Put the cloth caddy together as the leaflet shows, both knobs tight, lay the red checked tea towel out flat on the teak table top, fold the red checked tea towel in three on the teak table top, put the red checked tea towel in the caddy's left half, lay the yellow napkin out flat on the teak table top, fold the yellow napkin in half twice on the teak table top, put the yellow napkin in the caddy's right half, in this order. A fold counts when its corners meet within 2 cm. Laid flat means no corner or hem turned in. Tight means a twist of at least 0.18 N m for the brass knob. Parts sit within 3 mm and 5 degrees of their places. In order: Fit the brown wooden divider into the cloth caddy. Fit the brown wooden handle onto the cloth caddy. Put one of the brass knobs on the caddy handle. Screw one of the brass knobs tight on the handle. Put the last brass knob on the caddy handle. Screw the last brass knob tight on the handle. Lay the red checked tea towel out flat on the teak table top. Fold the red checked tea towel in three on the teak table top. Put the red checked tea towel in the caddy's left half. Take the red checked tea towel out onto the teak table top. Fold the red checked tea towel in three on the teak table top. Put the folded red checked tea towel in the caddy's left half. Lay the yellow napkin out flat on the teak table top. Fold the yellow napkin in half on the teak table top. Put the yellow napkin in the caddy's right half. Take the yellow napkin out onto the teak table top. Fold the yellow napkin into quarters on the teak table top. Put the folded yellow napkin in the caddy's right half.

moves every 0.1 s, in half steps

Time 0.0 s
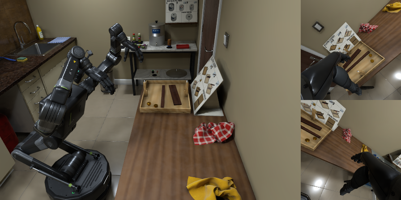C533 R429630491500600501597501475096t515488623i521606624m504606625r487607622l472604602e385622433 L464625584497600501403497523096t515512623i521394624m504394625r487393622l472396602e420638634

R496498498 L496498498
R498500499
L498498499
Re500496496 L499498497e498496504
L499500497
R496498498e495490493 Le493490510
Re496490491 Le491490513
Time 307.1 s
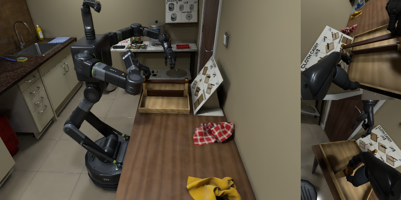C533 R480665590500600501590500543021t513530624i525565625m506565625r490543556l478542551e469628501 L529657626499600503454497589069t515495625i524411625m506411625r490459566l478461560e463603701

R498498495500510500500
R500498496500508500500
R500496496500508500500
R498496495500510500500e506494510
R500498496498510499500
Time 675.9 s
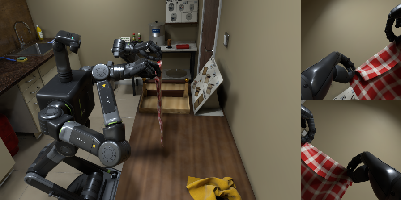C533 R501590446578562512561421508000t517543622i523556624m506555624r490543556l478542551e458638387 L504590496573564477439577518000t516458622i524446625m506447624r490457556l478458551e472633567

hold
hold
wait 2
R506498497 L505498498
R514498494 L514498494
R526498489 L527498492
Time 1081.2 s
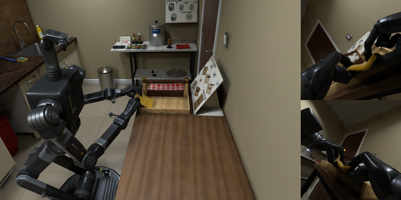C533 R468691553543538582526408529000t516542623i523557625m506557625r490543556l478541551e403705439 L471690575579560509440580492001t516460622i523444624m506444624r490457556l478458551e341695569

hold
Re488502510
hold
Re488504510
hold
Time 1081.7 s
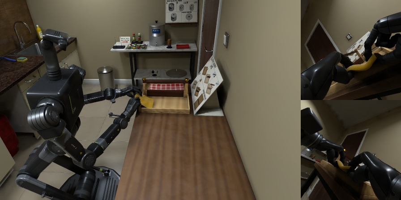C533 R468691553543538582526408529000t516542623i523557625m506557625r490543556l478541551e400705440 L471690575579560509440580492001t516460622i523444624m506444624r490457556l478458551e341695569

Re488502510
hold
R501498498e487502511
R502494496501500503500 L502494496
R502486496502502505500 L502484496
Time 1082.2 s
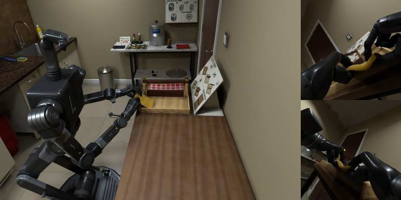C533 R467691553542538582527408529000t516542623i523557625m506557625r490543556l478541551e398706442 L471690575579560509440580492001t516460622i523444624m506444624r490457556l478458551e341695569

R505474494503504508500 L503474495499500502500
R506470492502504510500 L505468494500500504500
R508464489500504513500 L508464493501500507500
R512464486501502516500 L511462492500500509500e523490542
R516462486502502517500 L516462490499500511500
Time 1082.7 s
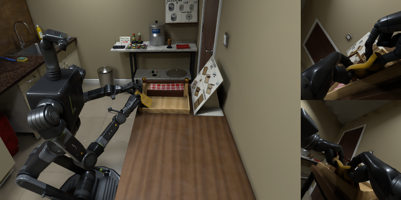C533 R469684551541541581536411527000t516542623i523557625m506557625r490543556l478541551e404704438 L472683574577563509437577492001t516460622i523444624m506444624r490457556l478458551e344693576

R519464485502500517500e557480473 L520462488499500511500
R521462486502500517500 L521462486499500511500
R524464485502500517500e564470472 L523462487498500512500e554488548
R523464490502500517500 L524464488498500512500
R525466491501500516500 L525466491500500513500
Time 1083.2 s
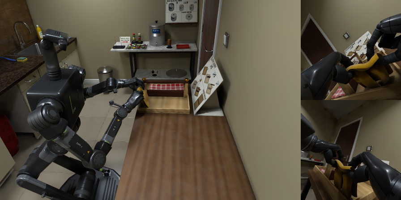C533 R474675548535545582549417525000t516542623i523557625m506557625r490543556l478541551e418698432 L477674571570571508430571490001t516460622i523444624m506444624r490457556l478458551e357691587

R527468492501500519500 L526466493500500513500
R530468491501500519500 L528466494500500513500
R530468491501500519500 L531468493499500515500
R531470492502500517500 L531468493499500515500
R531472493502500517500 L531470493499500515500
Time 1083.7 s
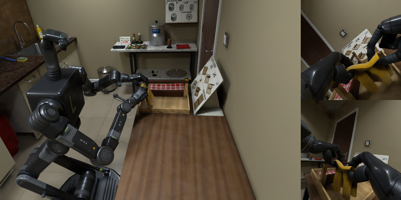C533 R481668547527549583562425524000t516542623i523557625m506557625r490543556l478541551e429690430 L483667570561579507422561490001t516460622i523444624m506444624r490457556l478458551e375686597

R531472493501500519500 L530470495498500512500
R531470493502500517500 L531470496498500512500
R531470496502500517500 L531470496498500512500
R531470496501500516500 L530468498500500513500
R531470496501500516500 L530468498500500513500
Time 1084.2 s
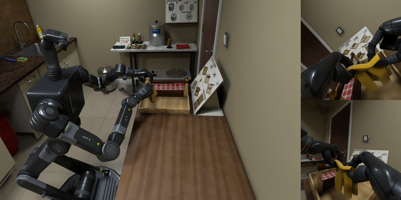C533 R488662546519552583572435523000t516542623i523557625m506557625r490543556l478541551e438682430 L491660569551586506415552489001t516460622i523444624m506444624r490457556l478458551e392678602

R532474494502500514500 L532470499498500512500
R531478496503500515500 L532476499498500512500
R534482495502500514500 L533480497499500511500i499503500
R534484495501500512500 L537484494500500509500
R535486493500500509500 L539486494498500508500m500503499
